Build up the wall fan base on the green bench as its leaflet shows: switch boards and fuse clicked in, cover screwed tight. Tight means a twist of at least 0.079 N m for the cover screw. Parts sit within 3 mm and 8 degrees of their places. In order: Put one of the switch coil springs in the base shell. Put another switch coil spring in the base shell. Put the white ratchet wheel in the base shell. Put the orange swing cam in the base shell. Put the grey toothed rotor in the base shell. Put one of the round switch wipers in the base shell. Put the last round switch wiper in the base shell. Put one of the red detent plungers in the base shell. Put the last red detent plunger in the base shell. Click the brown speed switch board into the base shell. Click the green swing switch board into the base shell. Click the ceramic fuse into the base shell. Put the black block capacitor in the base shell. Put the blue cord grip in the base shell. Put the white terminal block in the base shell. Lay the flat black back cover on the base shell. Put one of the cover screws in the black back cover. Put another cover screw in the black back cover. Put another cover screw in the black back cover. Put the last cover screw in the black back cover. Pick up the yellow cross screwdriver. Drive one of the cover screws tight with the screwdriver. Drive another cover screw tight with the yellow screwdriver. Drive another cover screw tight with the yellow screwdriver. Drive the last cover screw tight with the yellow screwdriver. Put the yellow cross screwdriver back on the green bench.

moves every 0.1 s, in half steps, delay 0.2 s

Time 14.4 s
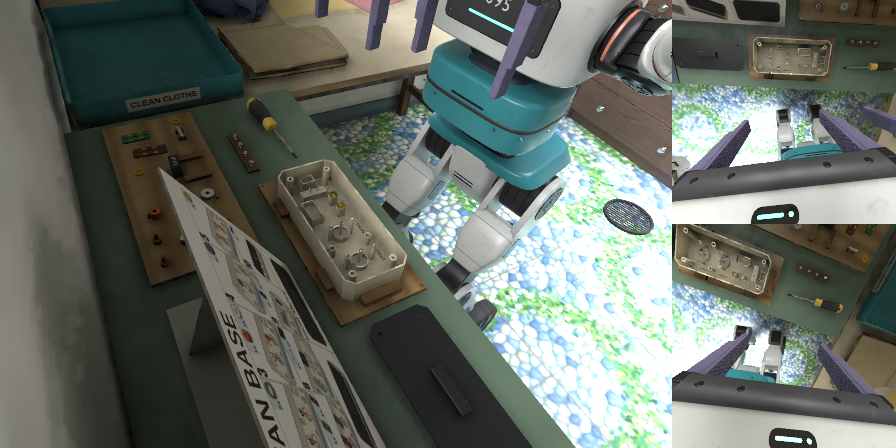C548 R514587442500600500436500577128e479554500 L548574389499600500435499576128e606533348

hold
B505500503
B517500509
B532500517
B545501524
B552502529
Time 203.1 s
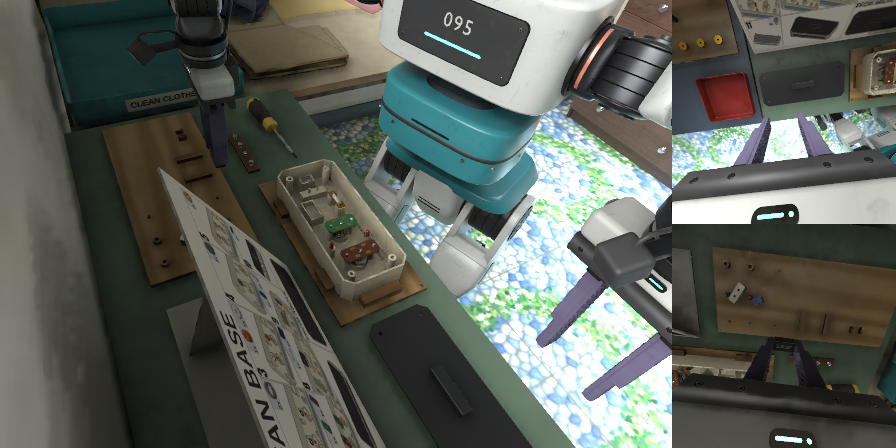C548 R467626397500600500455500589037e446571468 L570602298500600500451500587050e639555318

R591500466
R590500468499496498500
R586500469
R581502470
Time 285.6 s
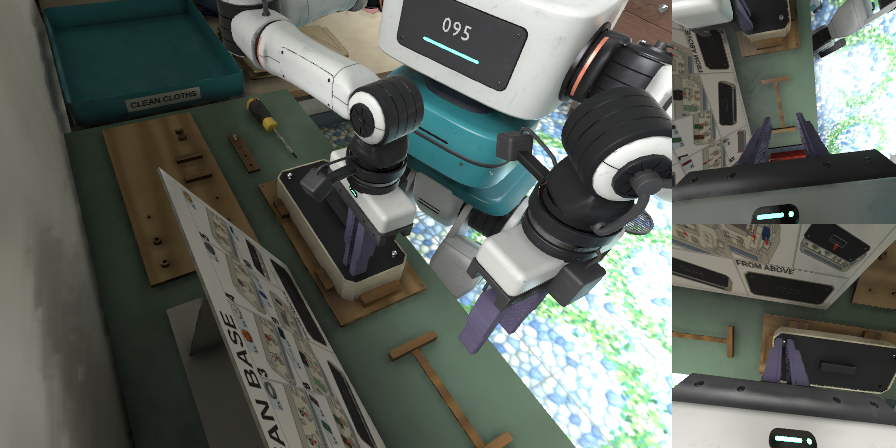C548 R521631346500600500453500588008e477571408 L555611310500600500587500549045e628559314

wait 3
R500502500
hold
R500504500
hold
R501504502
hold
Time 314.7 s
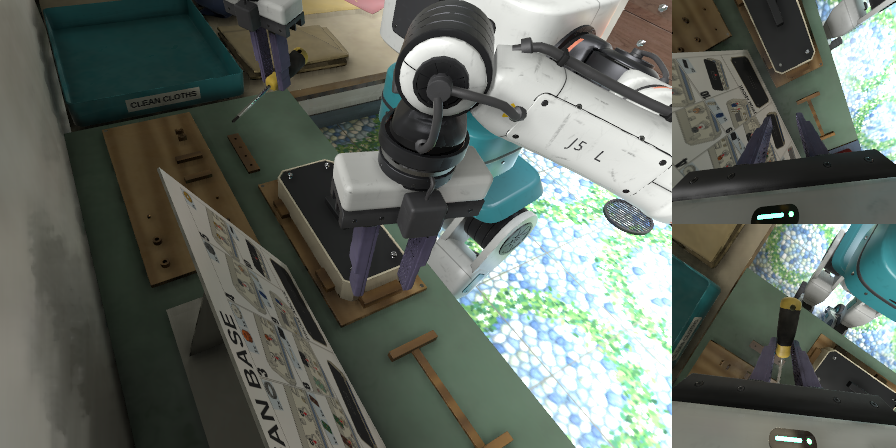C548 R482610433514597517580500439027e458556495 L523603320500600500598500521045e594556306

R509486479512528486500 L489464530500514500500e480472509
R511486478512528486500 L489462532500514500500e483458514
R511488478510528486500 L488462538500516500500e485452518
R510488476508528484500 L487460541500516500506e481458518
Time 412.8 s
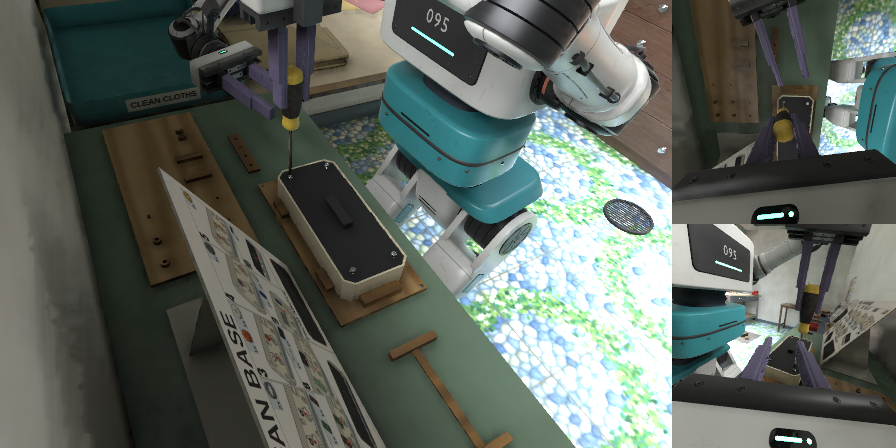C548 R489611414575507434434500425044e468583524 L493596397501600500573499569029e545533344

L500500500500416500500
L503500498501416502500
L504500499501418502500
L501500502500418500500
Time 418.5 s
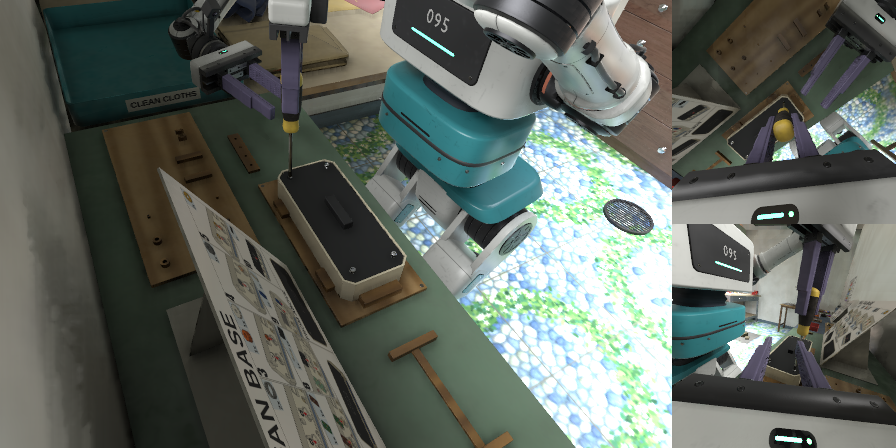C548 R489611414575507434434500425044e468583524 L492598397500600500502500600029e546532344

L498508497502506499500
hold
L500508500500504500500
L501508502498506501500
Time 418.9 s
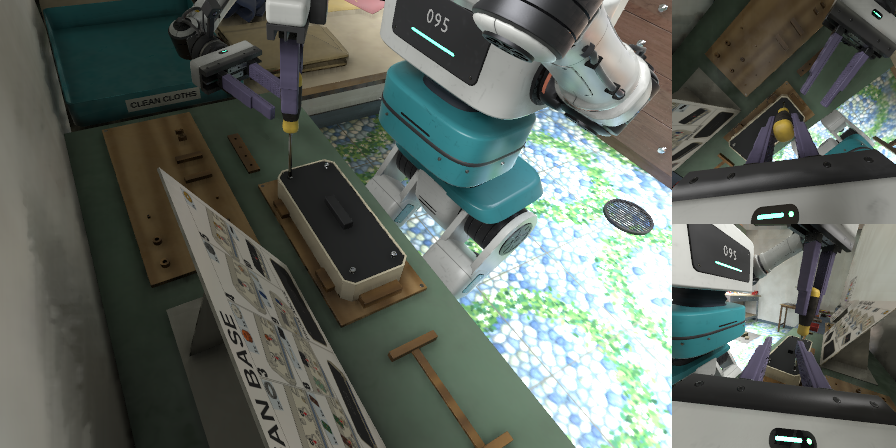C548 R489611414575507434434500425044e468583524 L492598397500600501506499600029e546532344

L500508500500506500500
L500508500500506500500
hold
L500508500500504500500
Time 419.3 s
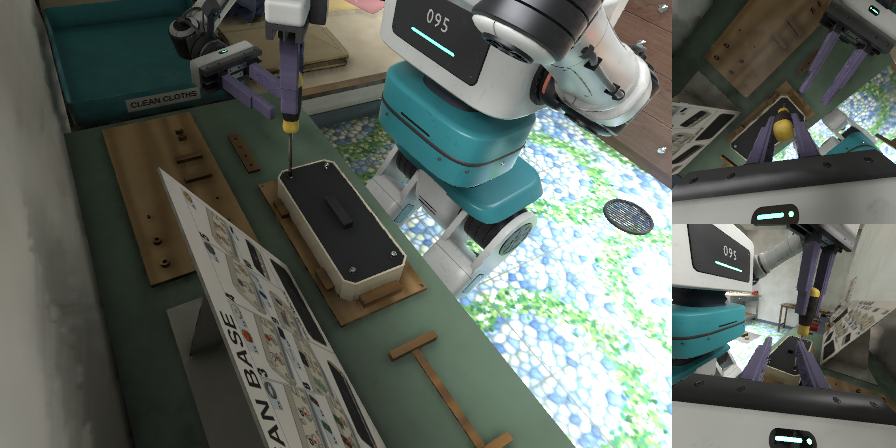C548 R489611414575507434434500425044e468583524 L492598397500600501509499600029e546533343

L498508501499506498500
L498508501499506498500
L500508500500506500500
hold
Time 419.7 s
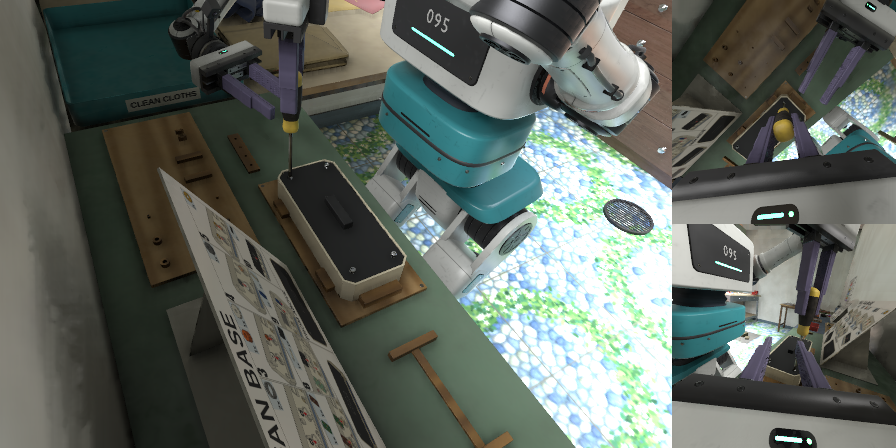C548 R489611414575507434434500425044e468583524 L492598397500600500513500599029e545533344

L498510497502504499500
L500508500500506500500
L500508500500506500500
L500500500500500500500
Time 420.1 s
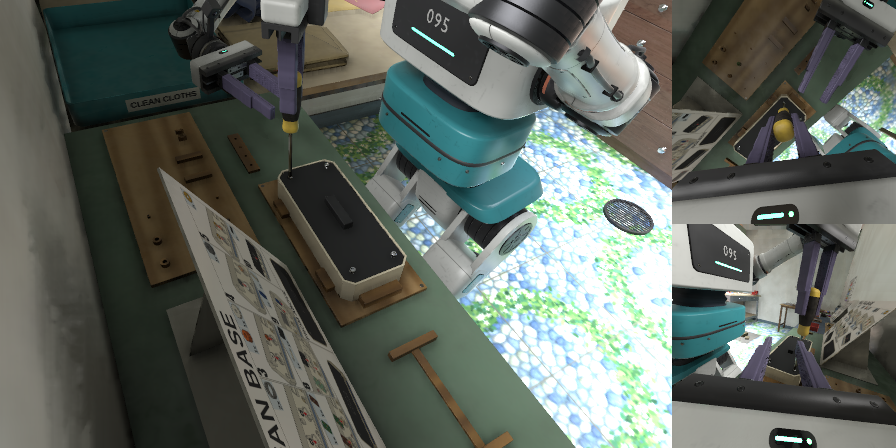C548 R489611414575507434434500425044e468583524 L492598397501600501515499599029e545533344

hold
hold
hold
hold
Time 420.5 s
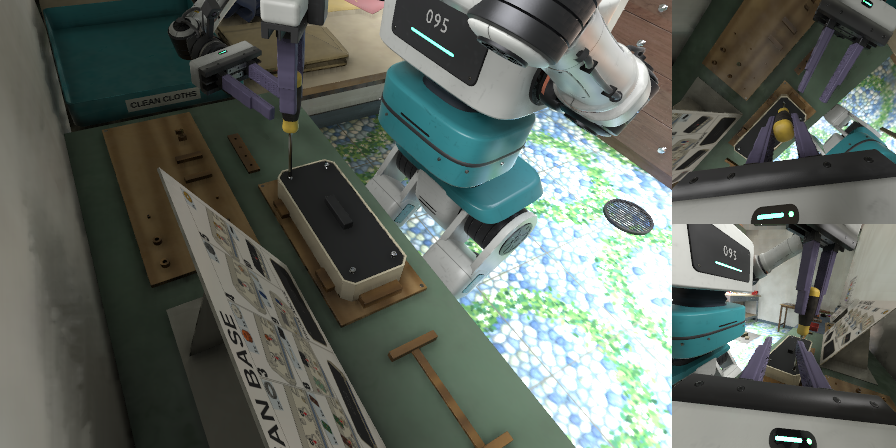C548 R489611414575507434434500425044e468583524 L492598397500600501516499599029e545533344

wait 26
L500494500
L500486500
L500472500
L502464496
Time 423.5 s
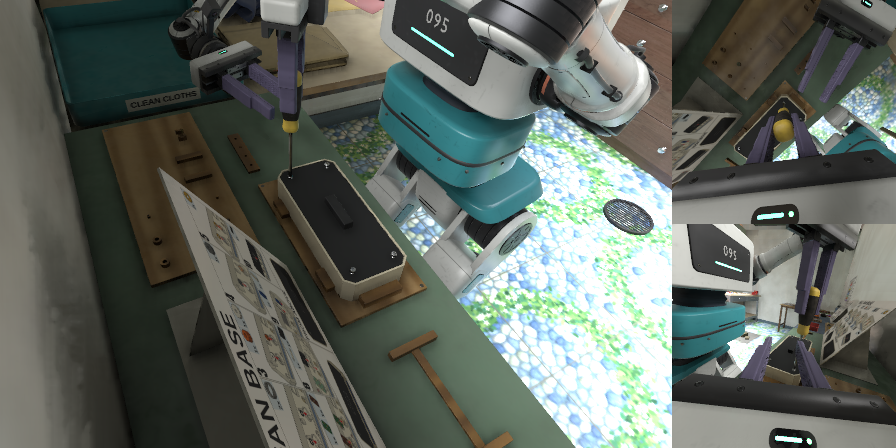C548 R489611414575507434434500425044e468583524 L492597397500600501516499599029e545533344

L516466484
L533474470
L546490458e542494456
L553500450e550498450
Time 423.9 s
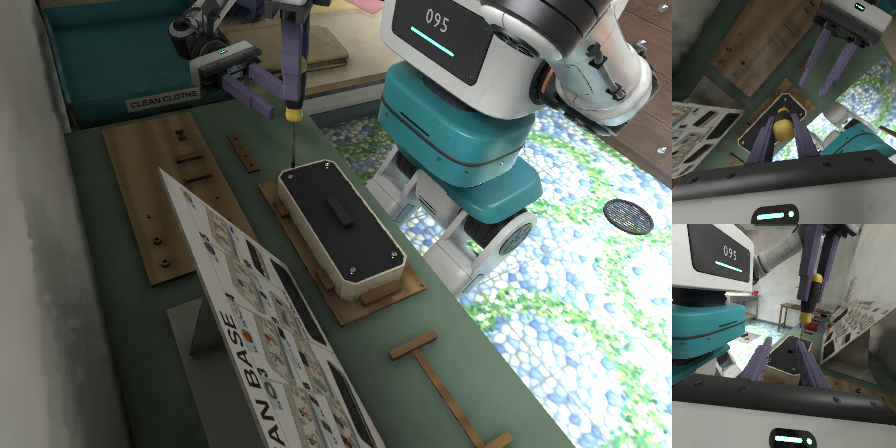C548 R489611414575507434434500425044e468583524 L495590394500600501516499599029e547531343

L557500445e555502446
L559496441e558506447
L561496440e562508449
L562500442e566512451
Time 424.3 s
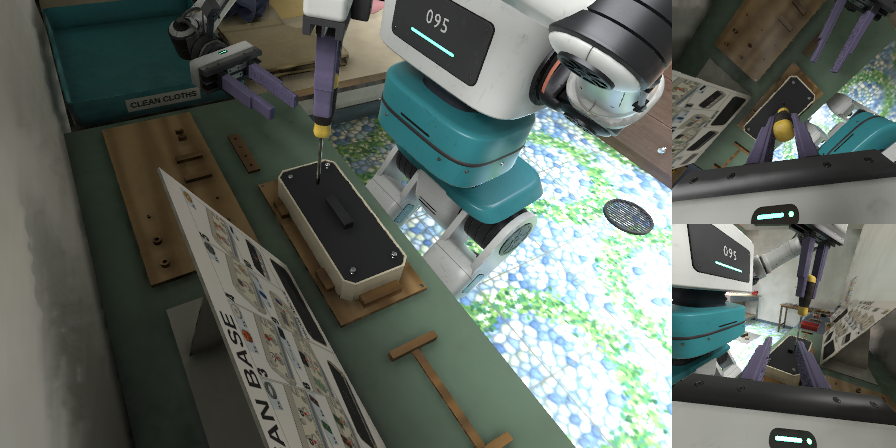C548 R489611414575507434433500425044e468583524 L507589383499600501516499599029e558531332

L562500442e568516454
L561500440e571518458
L559498441
L555500446
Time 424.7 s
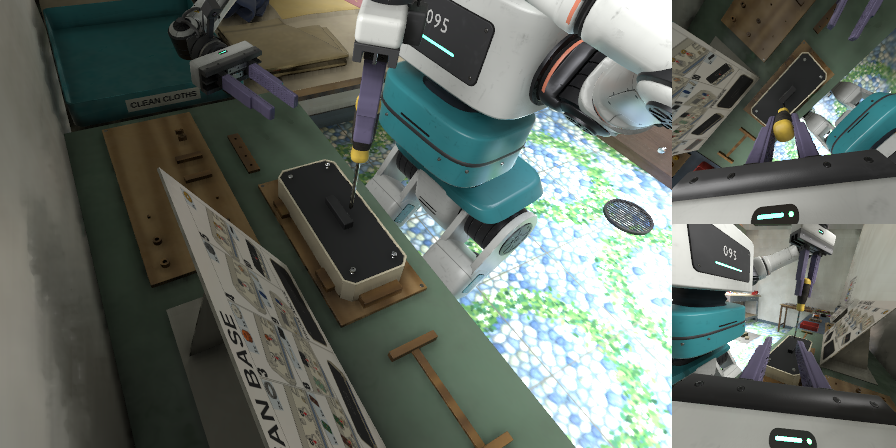C548 R489611414575507434433500425044e468583524 L520589370500600501516499599029e573533321

L550502453
L544504459
L532514473
L518524485
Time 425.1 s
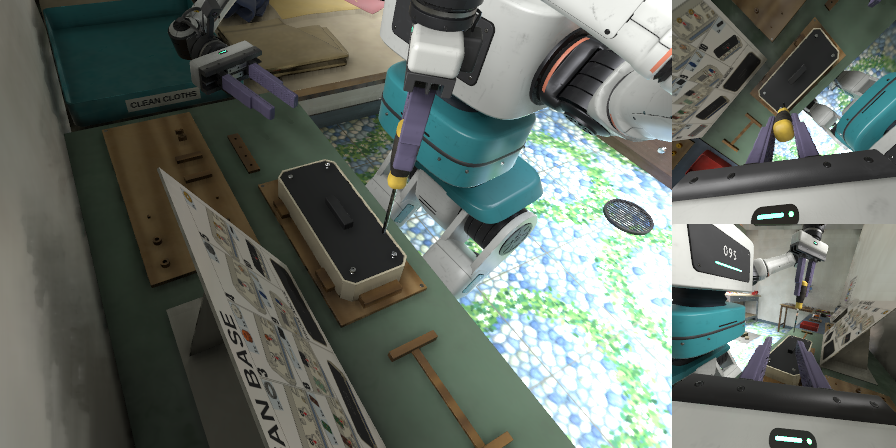C548 R489611414575507434433500425044e468583524 L533590358500600501516499599029e591540312

L508524494
L502516499
L500508500
hold
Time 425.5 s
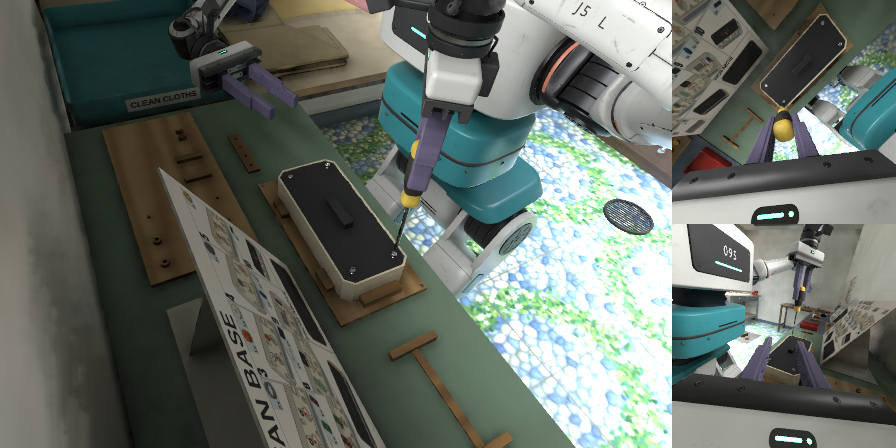C548 R489611414575507434433500425044e468583524 L536594355500600501516499599029e593543311

hold
hold
L497498500
L497496500
hold
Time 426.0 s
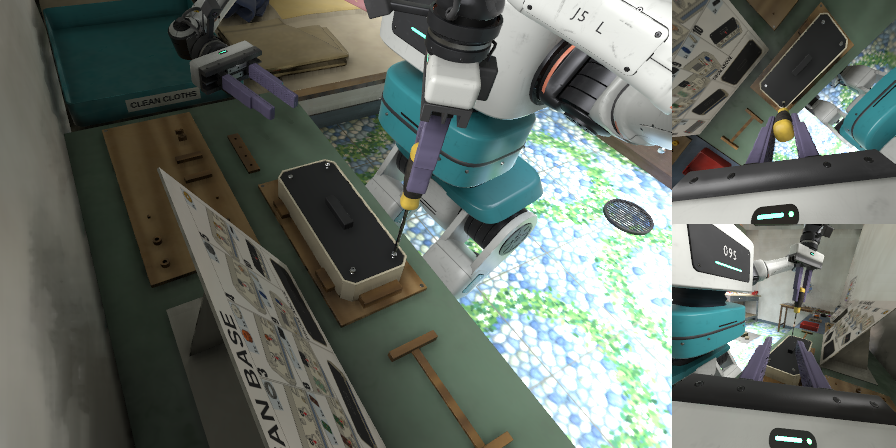C548 R489611414575507434434500425044e468583524 L536595356500600501516499599029e594543311

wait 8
L500498500
hold
hold
L500498500
hold
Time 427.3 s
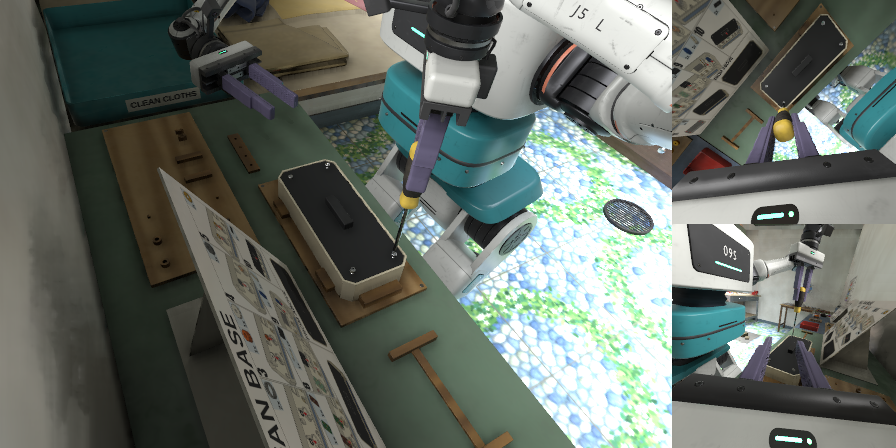C548 R489611414575507434434500425044e468583524 L536594355500600501516499599029e593543311

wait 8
L500502500
hold
L500502500
L500504500
hold
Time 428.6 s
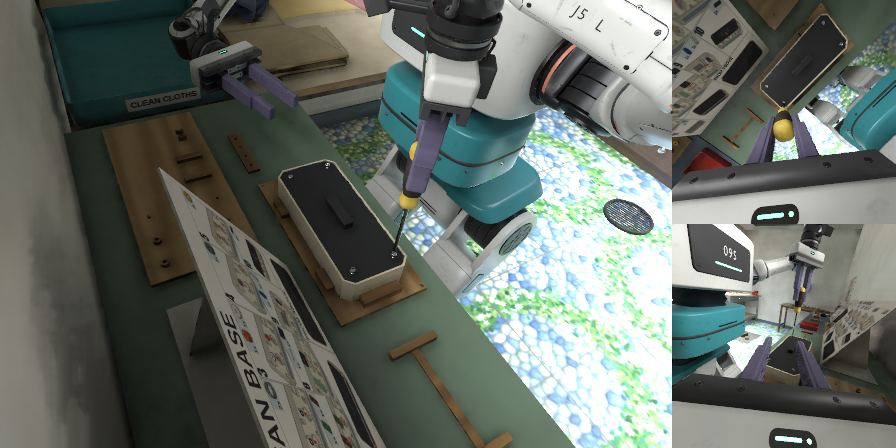C548 R489611414575507434434500425044e468583524 L536594355500600501516499599029e593543311

L500502500
L500502500
L500504500
hold
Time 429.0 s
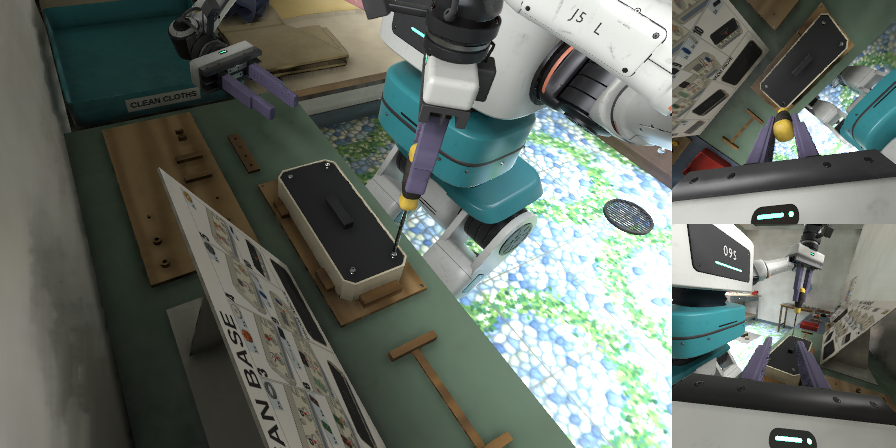C548 R489611414575507434434500425044e468583524 L536595355500600501516499599029e593543311

L500502500
L500504500
hold
L498502501
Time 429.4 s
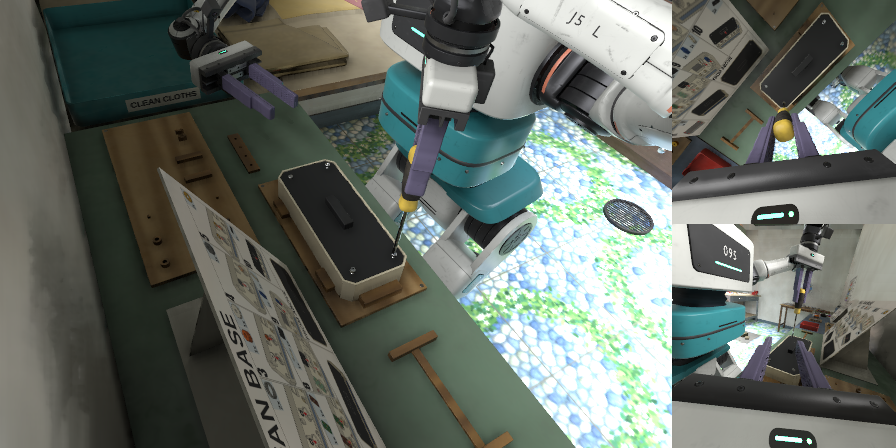C548 R489611414575507434434500425044e468583524 L536596355500600501516499599029e593544310

hold
hold
L500500500500500500500
hold
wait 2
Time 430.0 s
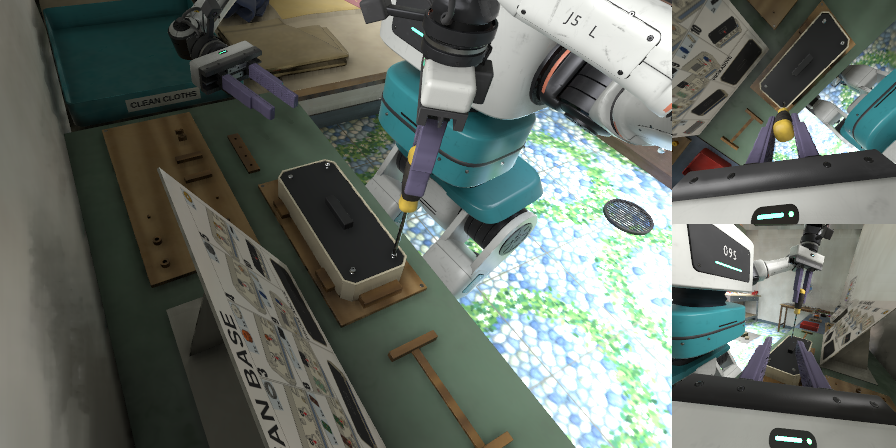C548 R489611414575507434434500425044e468583524 L536596355501600500516500599029e593543310

hold
hold
L500502500
hold
L500504500
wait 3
L502502499
hold
L500504500
hold
hold
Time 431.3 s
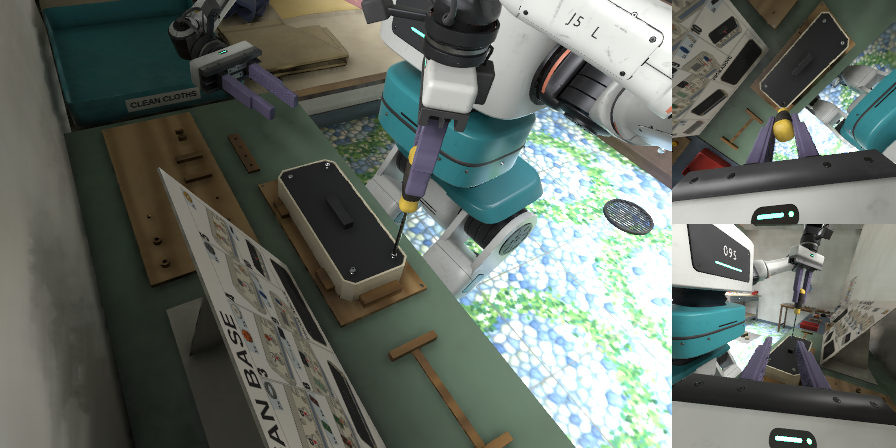C548 R489611414575507434434500425044e468583524 L536596355501600501516499599029e593544310

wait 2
L498502501
hold
L497504500
L500504500
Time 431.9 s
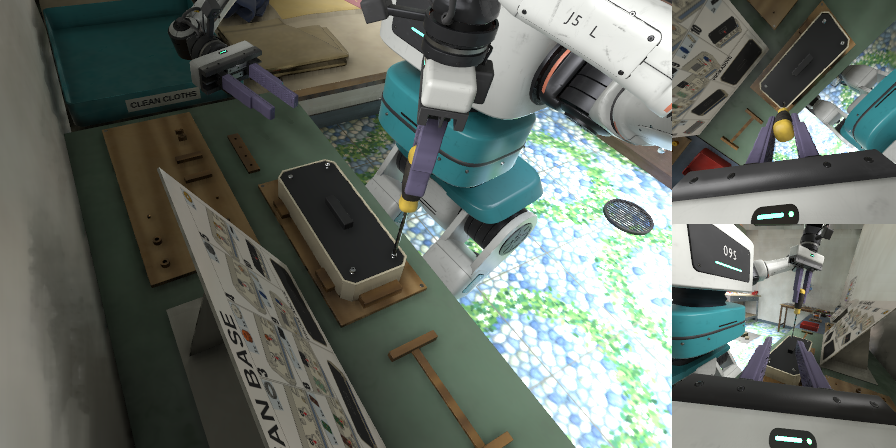C548 R489611414575507434434500425044e468583524 L536596356501600500516500599029e593543310

hold
L500502500
hold
hold
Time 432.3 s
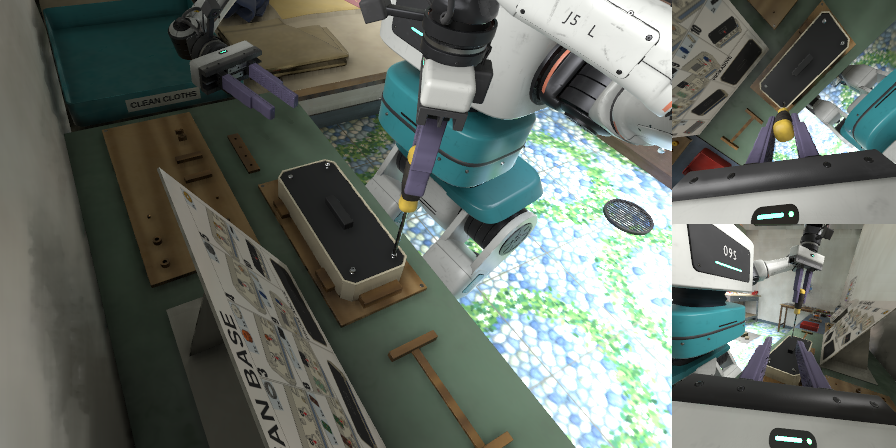C548 R489611414575507434434500425044e468583524 L536596356501600500516500599029e593543310

L500504497
hold
hold
L500502500
hold
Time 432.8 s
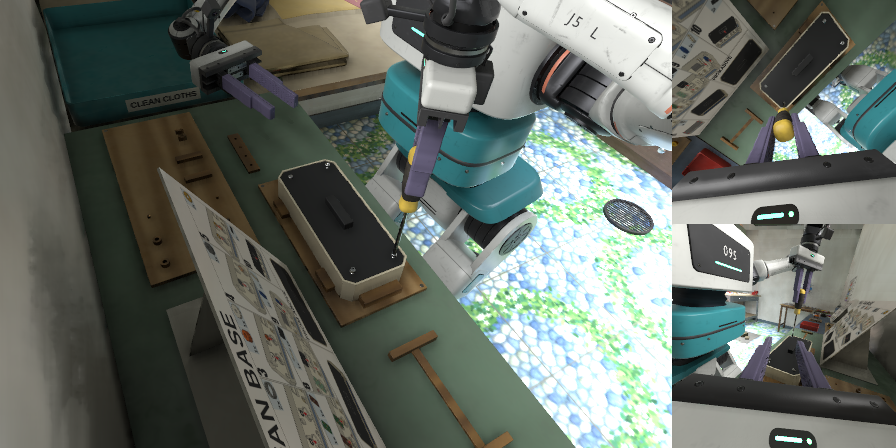C548 R489611414575507434434500425044e468583524 L536596355501600501516499599029e593544310

L500504500
hold
L500504500
L501502502
hold
L498504501
hold
L500504500
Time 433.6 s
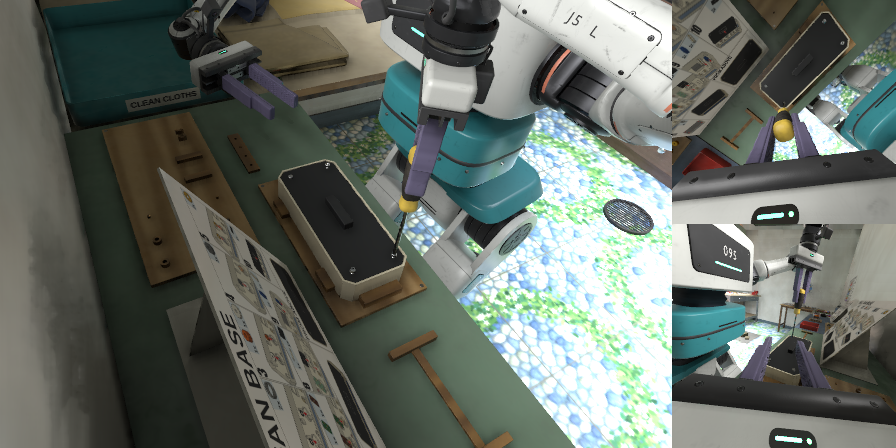C548 R489611414575507434434500425044e468583524 L536596356501600500516500599029e593544310

hold
L500502500
hold
hold
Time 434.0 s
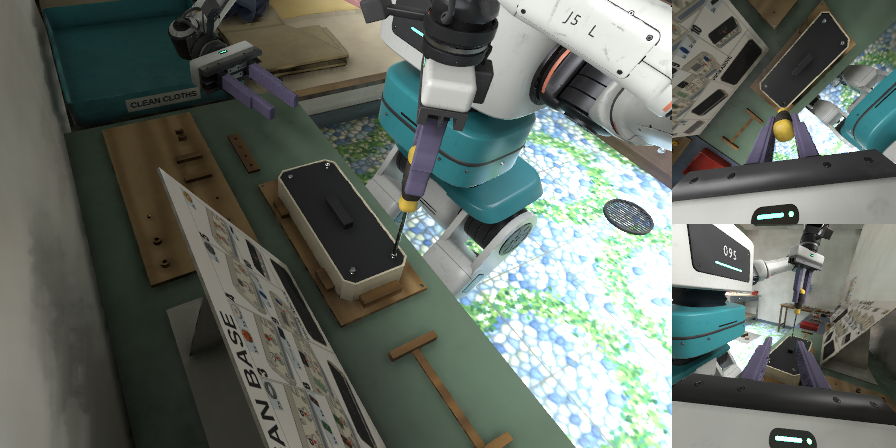C548 R489611414575507434434500425044e468583524 L536596356501600500516500599029e593544310

L500504500
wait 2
L499498498
hold
L502496499501500502500
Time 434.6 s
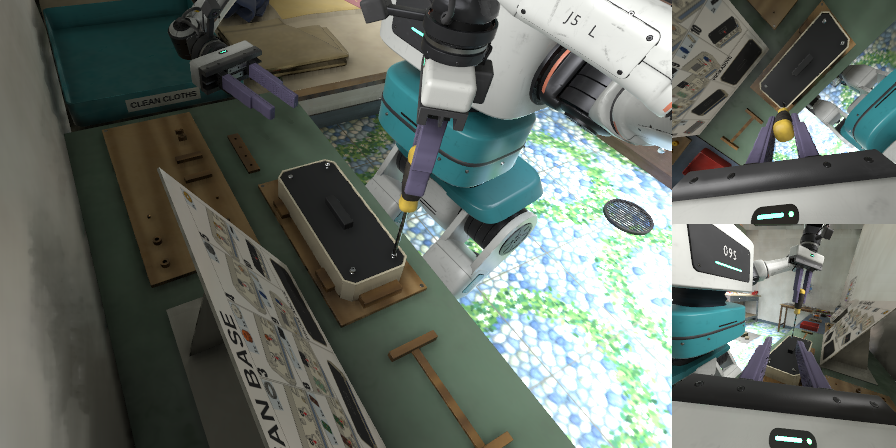C548 R489611414575507434434500425044e468583524 L536596356501600500516500599029e593544310

L502494499
hold
hold
hold
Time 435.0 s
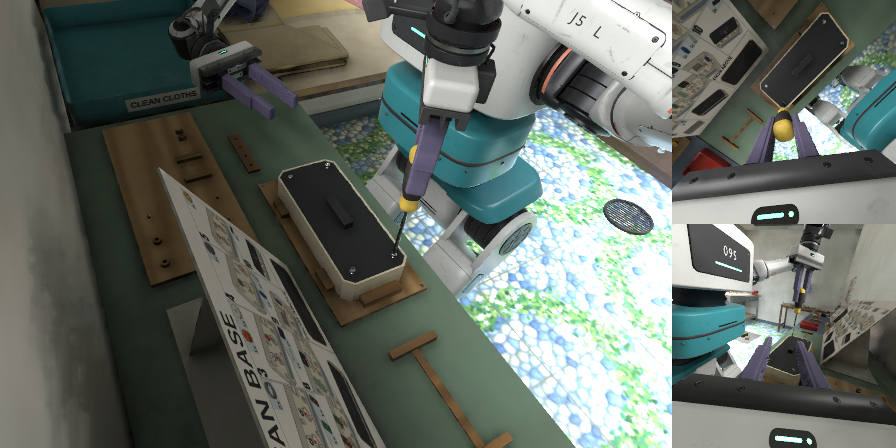C548 R489611414575507434434500425044e468583524 L536595355500600501516499599029e593544310

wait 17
L503500500
L503502500
L500504500
L498504501
